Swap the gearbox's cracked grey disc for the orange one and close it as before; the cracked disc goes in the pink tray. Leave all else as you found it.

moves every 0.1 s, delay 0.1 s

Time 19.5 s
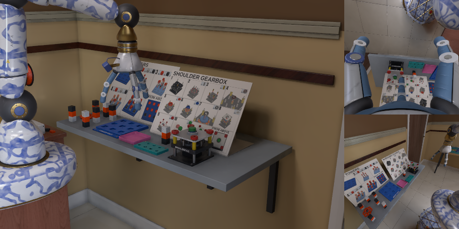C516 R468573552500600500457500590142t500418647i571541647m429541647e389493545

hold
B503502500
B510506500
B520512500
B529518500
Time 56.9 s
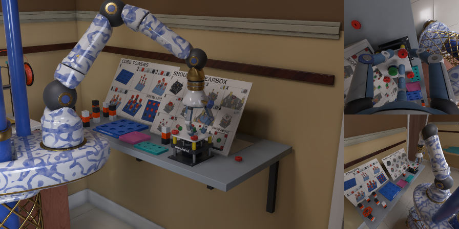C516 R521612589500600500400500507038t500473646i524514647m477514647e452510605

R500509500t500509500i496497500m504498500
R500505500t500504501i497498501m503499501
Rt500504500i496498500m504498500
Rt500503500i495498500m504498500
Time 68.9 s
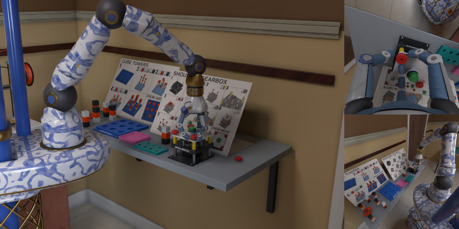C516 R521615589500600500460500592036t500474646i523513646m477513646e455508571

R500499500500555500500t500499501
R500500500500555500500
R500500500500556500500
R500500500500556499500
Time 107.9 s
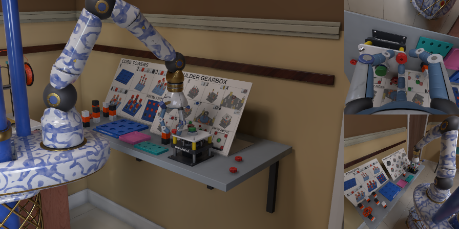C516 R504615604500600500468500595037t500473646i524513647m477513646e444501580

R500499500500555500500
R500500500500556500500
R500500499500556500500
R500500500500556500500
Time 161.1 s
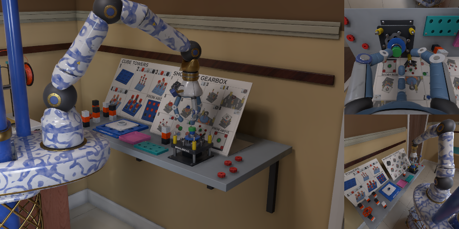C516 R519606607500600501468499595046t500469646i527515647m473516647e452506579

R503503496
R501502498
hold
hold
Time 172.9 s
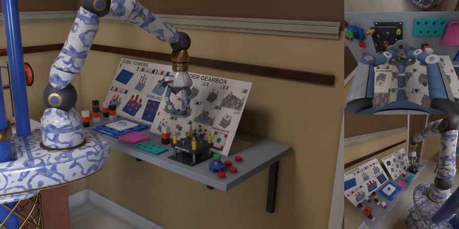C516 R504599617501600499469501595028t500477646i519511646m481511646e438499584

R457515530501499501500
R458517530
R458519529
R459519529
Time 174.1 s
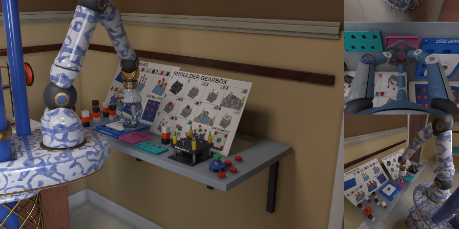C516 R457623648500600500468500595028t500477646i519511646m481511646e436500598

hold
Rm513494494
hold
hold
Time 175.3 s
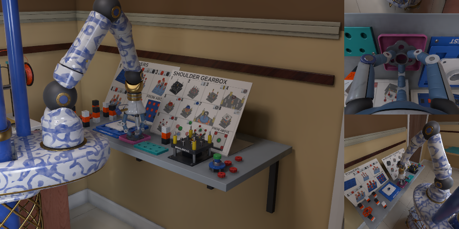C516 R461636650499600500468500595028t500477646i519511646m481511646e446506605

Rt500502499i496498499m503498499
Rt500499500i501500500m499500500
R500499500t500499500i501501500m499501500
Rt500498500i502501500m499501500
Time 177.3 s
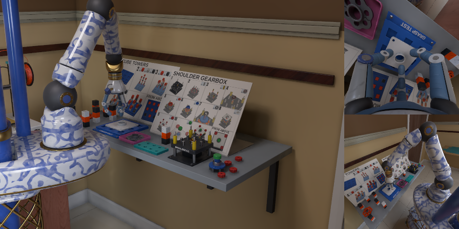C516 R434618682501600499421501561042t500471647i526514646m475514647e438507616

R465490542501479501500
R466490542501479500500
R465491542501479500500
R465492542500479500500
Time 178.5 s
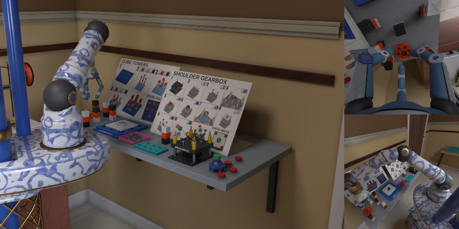C516 R399613722500600500400500494042t500471647i526514646m475514647e427530648

hold
hold
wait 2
R493503508501505500500
R486508515501511500500
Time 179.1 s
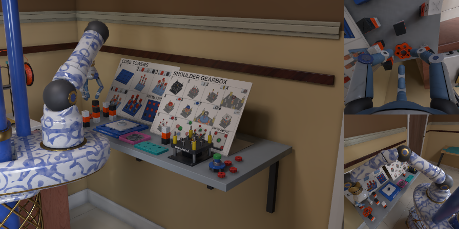C516 R399613722500600500400500495042t500471647i526514646m475514647e426531649

R484517518500514500500
R486524515500514500500
R492526509500509500500
R497524503501504500500
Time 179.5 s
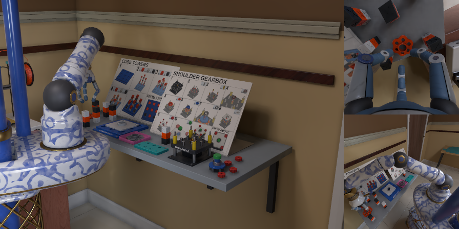C516 R393621729500600500401500514042t500471647i526514646m475514647e420540655

R500520500
R501514500
R500509500
R500505500
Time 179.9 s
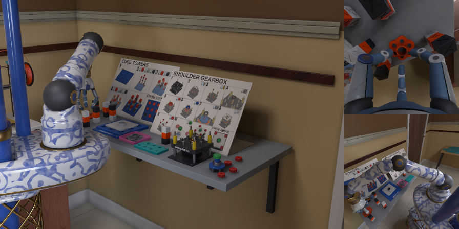C516 R393629729500600500401500516042t500471647i526514646m475514647e420542656

R500502500
hold
hold
hold
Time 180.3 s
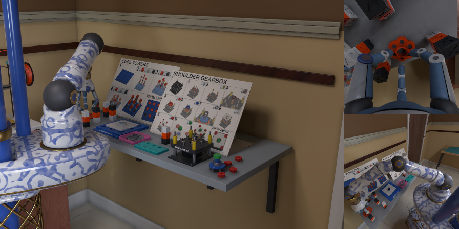C516 R393630729500600500401500516042t500471647i526514646m475514647e420542656

R500507500t500502499i498499499m503499499
R500513500t500506498i493497498m507496498
R500514500t500502499i498499499m502499499
R500512499t500505499i495497499m505497498
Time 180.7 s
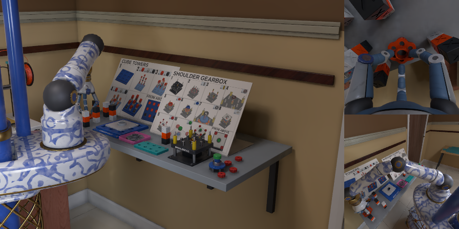C516 R393634730500600500401500516034t500475645i522513645m479512645e420544657

R500508499t500502501i499500501m501499501
R500505500i498499501m502499501
R500503500t500502501i501501501
Rt500499500m499500500
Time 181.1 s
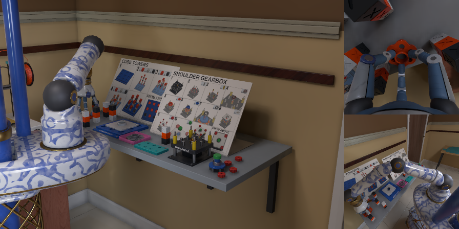C516 R393637729500600500401500516032t500476647i521512646m480512646e420546658

R500501500t500504498i495497498m505497498
Rt500508496i489494495m510494495
Ri489493495m511494495
Ri490494496
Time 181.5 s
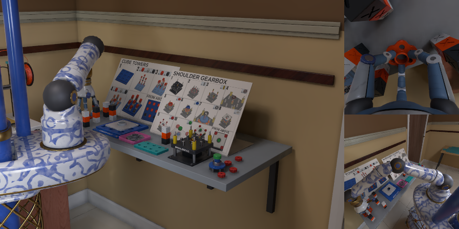C516 R393637729500600500401500516029t500478645i520512645m481511645e420546658

R500499500t500508498
Ri490494496
R500497500t500508497m511494495
R500489500i489494495e503498499
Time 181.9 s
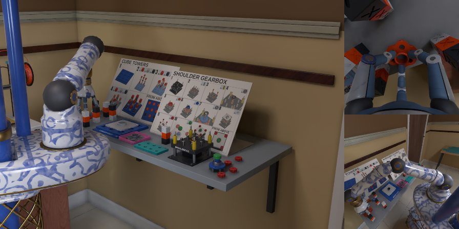C516 R393637730500600500401500516029t500478646i520512646m481511645e420546658

R500481499m511493495
R501476499t500508497i489493495
R500473499
R500473500
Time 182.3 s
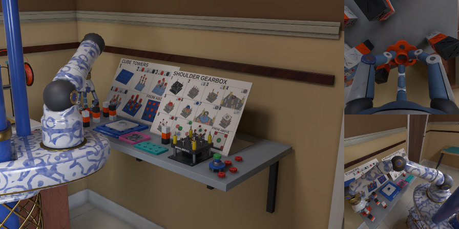C516 R393627729500600501401500516028t500478646i520512646m481511645e421541656

R501473499
R505472494499502500500
R512473487499504500500
R524476476500506500500
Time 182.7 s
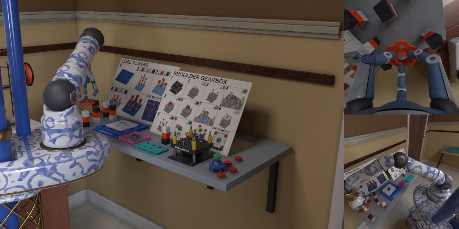C516 R395616727500600500402500519028t500478646i520512646m481511645e422535652

R533481467500508501500
R538484463499509500500
R539486462499510500500
R538488461499510500500
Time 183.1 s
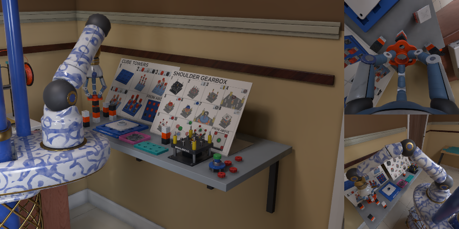C516 R410609712500600501405500531028t500478646i520512646m481511645e432520637

R539489460499509500500
R539490460499509500500
R539491461499510500500
R539492461499510500500
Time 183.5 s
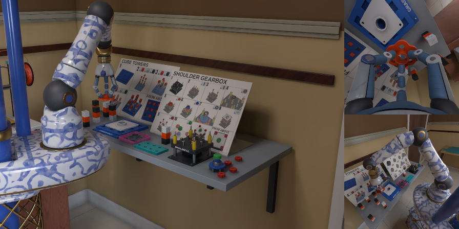C516 R427604696500600501410500544028t500478646i520512646m481511645e436509621

R540492461499509500500e506485465
R540492460499509501500e503486466
R540493460499510501500e498487469
R539494461499510500500
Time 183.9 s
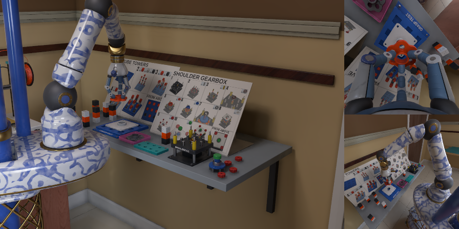C516 R444601679499600501418499557028t500478646i520512646m481511645e437502606

R539494461499509500500
R539494461499509500500
R539494460499510500500
R539495460499510500500
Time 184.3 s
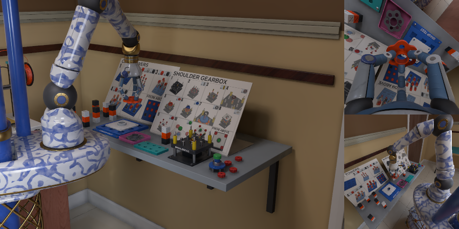C516 R461599663499600501427499568028t500478646i520512646m481511645e434499595

R538495461499509500500
R539496461499509499500
R539496461499509499500
R539496461499510500500
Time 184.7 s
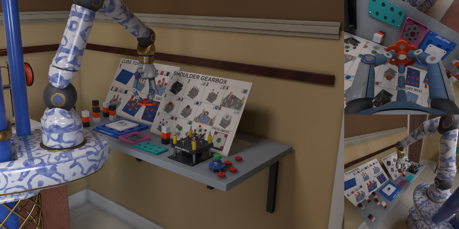C516 R478597646500600500436499577028t500478646i520512646m481511645e433497589

R539497461499510500500
R539498460500509499500
R539498460500509499500
R539499460499509500500
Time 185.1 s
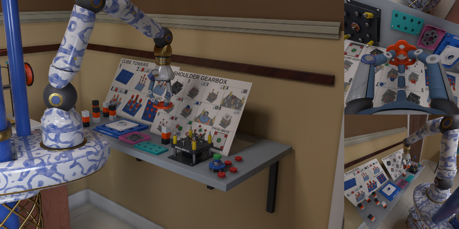C516 R495596630499600501448499585028t500478646i520512646m481511645e437498585

R539500461499510500500
R539502461499510499500
R538505461500509499500
R535513464500509499500
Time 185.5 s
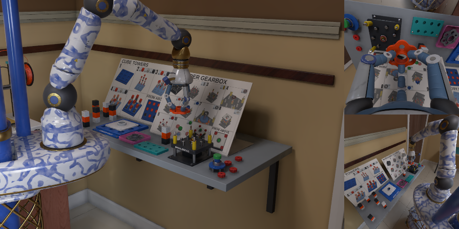C516 R513597613499600501461499592028t500478646i520512646m481511645e446502580

R530521470499508499500
R517531483499505499500
R506537495
R500533500e514510497
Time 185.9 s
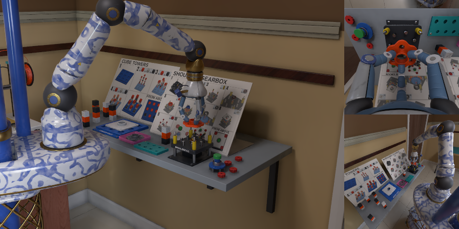C516 R521609605499600500468500595028t500478646i520512646m481511645e455508578

R499523501
R499514501
R500507501
hold
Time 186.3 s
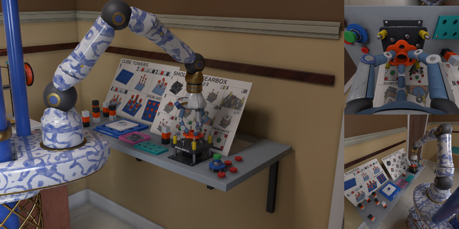C516 R521616605500600500468500595028t500478646i520512646m481511645e458510577

hold
hold
hold
R499506499500499500500
R499512499
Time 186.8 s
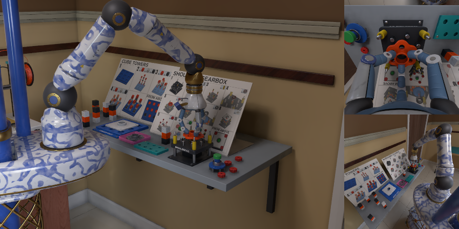C516 R521617605500600500467500594028t500478646i520512646m481511645e458510577

R500514500
R500512501
R500509500500499500500
R500505500
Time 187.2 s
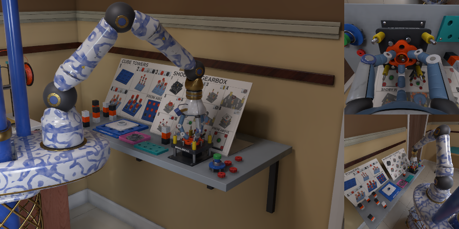C516 R521623605500600500466500594028t500478646i520512646m481511645e461512577

R500502500
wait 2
Rt500505498i495496498m506496498
R500499500t500499500i499500500m501500500
Ri501500500m499500500
Rt500498500i501501500m499501500
Rt500498500i502501500m498501500
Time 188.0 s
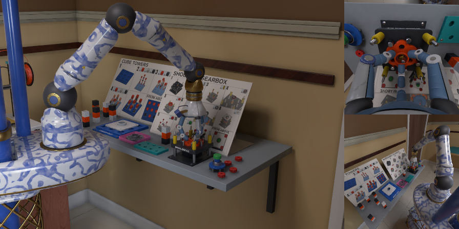C516 R521623605500600500466500594033t500475646i522513646m479512646e461512577

Rt500497500i502501500m498502500
Ri503502500m497502500
Rt500497500i502501500m497502500
hold
R500497500
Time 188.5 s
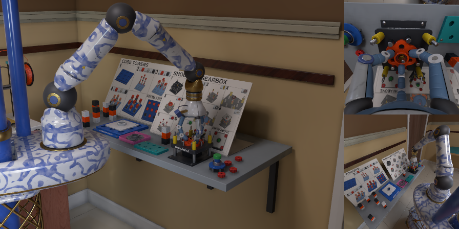C516 R521623605500600500466500594038t500473646i524514646m476513646e461512577

R500488500
R500478499t500497500i502501500m498501500
R500467500
R503463495i502501500m498501500
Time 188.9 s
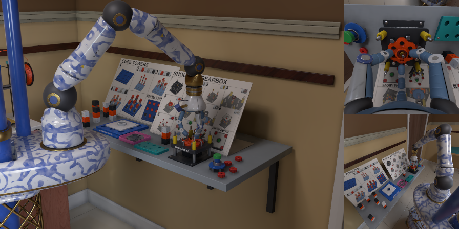C516 R521614605500600500466500594042t500470646i525514646m475514646e457509577

R511467482500501501500t500499501
R519479470i501501501
R525495463
R527508460
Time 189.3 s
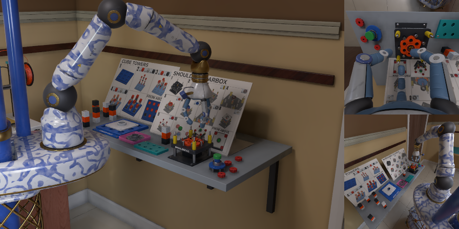C516 R528605594499600500467500594045t500469647i526515647m474515646e457510573

R526517460500501500500
R523523464
R519528471
R514528478
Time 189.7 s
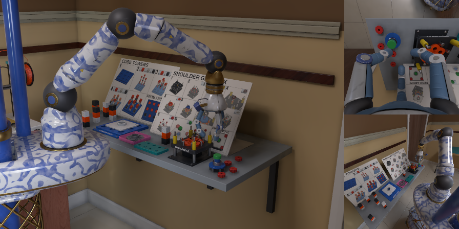C516 R538614579499600501468499595045t500469647i527516647m474515646e466518567

R508521488
R503514495
R501508499
R500504500500501499500
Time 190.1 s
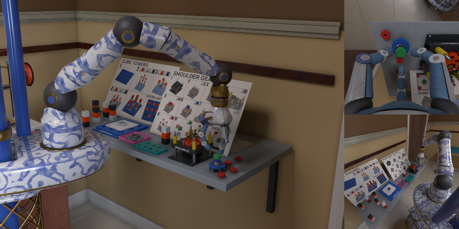C516 R541621576499600500468499595045t500469647i527516647m474515646e469522565

hold
R500500500
hold
hold
R500508500
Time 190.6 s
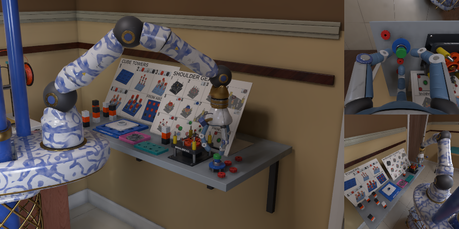C516 R541622576500600500469499595045t500469647i527516647m474515646e469522565

R501517500
R501521500499500500500
R500521500t500503500i498498500m501499501
R500516500t500504499i496497499m503499500
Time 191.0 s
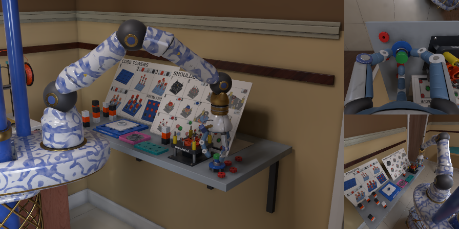C516 R541630576500600500469500595045t500469647i526515647m474515646e472525565

R500511499t500507498i491495497m507496498
R500506499t500505500i496498500m503498500
R500504500i497498500m503498500
Rt500503501i498499501m502499501
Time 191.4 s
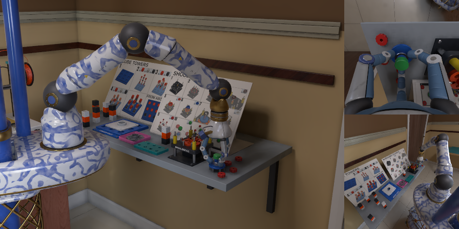C516 R541633576500600500469500595033t500476646i521512646m478512646e473527565

Rt500504500i497498500m503498500
Rt500504500i496498500m504498500
Rt500501500i499500500m501499500
Rt500504498i495497498m504498498
Rt500508496i490494495m509495495
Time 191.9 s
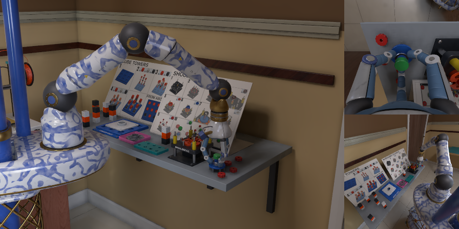C516 R541633576500600500469500595029t500478647i520511647m480511646e473527565

R500498500t500511495i486492493m513493494
R500490500
R500480500t500507497i491495496m507496497
R499467502
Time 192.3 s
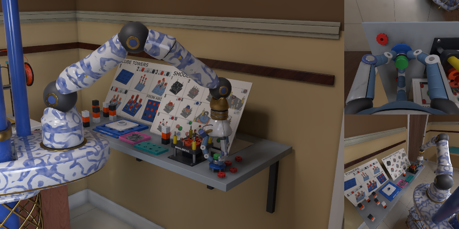C516 R541629576500600500469500595026t500479646i518511646m481511646e472525565

R497457504
R493450509i491494496m508495497
R490449514t500508497i490493495m510495496
R486451521t500509496i488492494m512494495
